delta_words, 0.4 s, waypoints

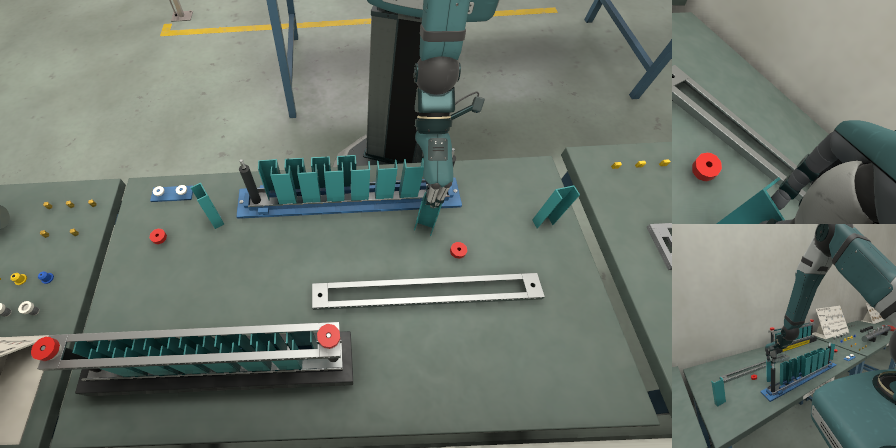R 169 657 441, 1 100 -7, -4 -7 -100, 5, tips 15 33 125, 15 61 126, 7 44 74. Base. Camera 773, -4 86 50, 100 4 0

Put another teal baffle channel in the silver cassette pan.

R right 0 close 5t501510500i502490500m500500500 B500500500
